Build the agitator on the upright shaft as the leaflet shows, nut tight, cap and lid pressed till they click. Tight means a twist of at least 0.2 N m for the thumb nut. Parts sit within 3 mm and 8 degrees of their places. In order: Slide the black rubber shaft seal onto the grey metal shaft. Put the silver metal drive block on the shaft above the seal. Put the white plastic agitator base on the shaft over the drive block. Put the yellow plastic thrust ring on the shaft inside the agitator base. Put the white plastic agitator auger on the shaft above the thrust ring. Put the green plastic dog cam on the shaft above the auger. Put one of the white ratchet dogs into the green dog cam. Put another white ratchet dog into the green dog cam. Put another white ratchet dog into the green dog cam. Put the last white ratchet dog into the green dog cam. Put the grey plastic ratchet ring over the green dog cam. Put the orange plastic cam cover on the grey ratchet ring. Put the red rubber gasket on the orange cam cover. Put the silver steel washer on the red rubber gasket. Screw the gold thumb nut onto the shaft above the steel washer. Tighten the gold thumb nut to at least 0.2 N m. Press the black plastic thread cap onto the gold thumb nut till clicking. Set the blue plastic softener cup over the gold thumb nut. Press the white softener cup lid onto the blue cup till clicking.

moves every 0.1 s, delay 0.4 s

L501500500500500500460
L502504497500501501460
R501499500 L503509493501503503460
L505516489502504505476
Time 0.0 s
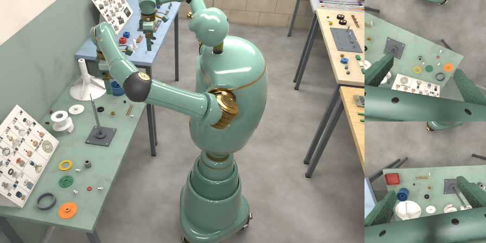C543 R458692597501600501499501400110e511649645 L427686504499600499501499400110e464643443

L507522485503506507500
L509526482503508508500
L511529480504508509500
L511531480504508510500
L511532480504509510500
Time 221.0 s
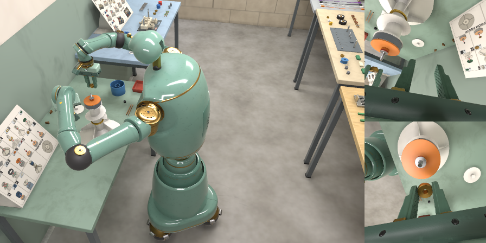C543 R383735564501600499401501511025e411703625 L367731520472577558410500457036e409705424

R500501494500496501500
R500502495500497501500
R500503497500497500500
R500503498
R500503499
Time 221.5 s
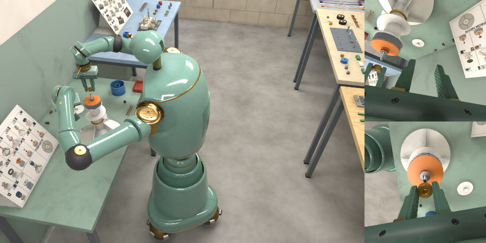C543 R382735558501600499400501496025e409704621 L367731520472577558410500457036e409705424

R501502500
hold
hold
R500500501
R500501501
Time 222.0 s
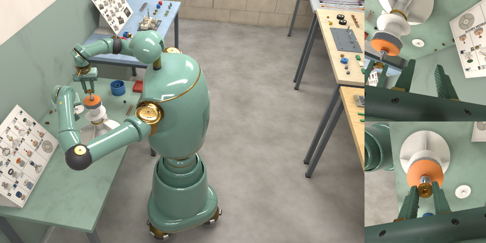C543 R382737557501600499400501492025e409706619 L367731520472577558410500457036e409705424

R501501501
R501501501
R501501501
R501501500
hold
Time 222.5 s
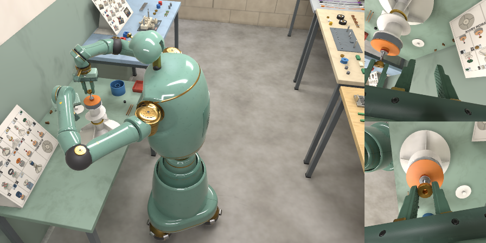C543 R382737557501600499400501492025e409707620 L367731520472577558410500457036e409705424

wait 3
R500500501
hold
R500501500
hold
R501501500
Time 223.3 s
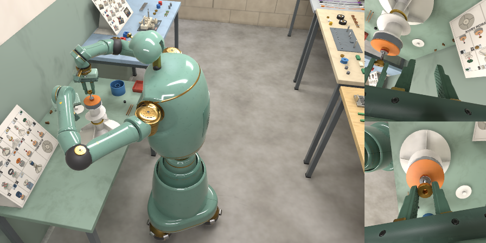C543 R382738557501600499400501492025e409707620 L367731520472577558410500457036e409705424

R501501500
R501501500
R500501500
R500501500
R500501500
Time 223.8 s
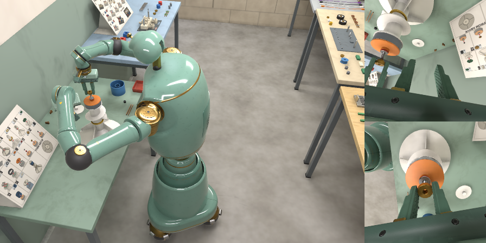C543 R382739557501600499400501492025e409708620 L367731520472577558410500457036e409705424

hold
hold
hold
R501500500
hold
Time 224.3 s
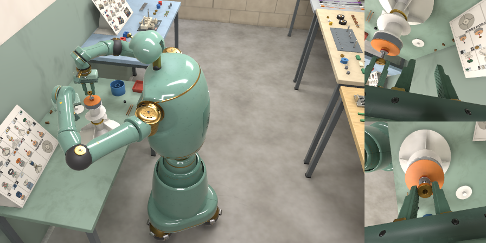C543 R382740557501600499400501492025e409709620 L367731520472577558410500457036e409705424

R501501500
R501501501
R501502501
hold
hold
R501500500
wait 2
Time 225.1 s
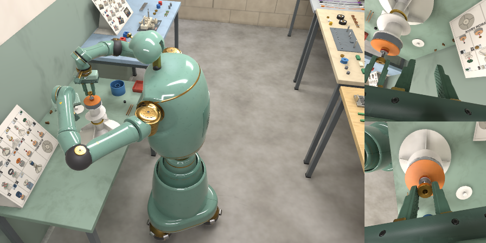C543 R382741557501600499400501492025e409710620 L367731520472577558410500457036e409705424

R501500500
R501501500
R501502500
R501503500
R501503501
R501502501
R501502500
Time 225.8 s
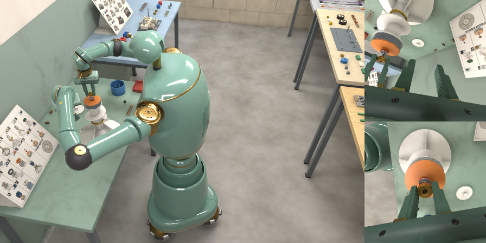C543 R382742557501600499400501492025e409710620 L367731520472577558410500457036e409705424

hold
R500501500
hold
hold
hold
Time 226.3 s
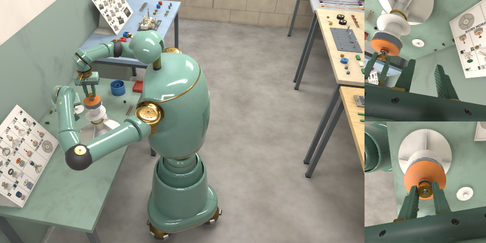C543 R382743557501600499400501492025e409712620 L367731520472577558410500457036e409705424

R501500500
R501501500
R500502501
hold
R500501501
R500502501
R500503501
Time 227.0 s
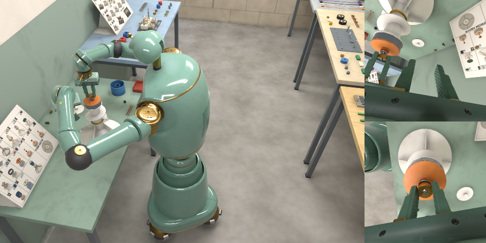C543 R382744557501600499400501492025e409712620 L367731520472577558410500457036e409705424

R500504501
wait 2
R500503500501508500500
R501502500501518500500
R501502500500532500500
R501502500500544500500
R501502500500550499500
R501502500500551499500
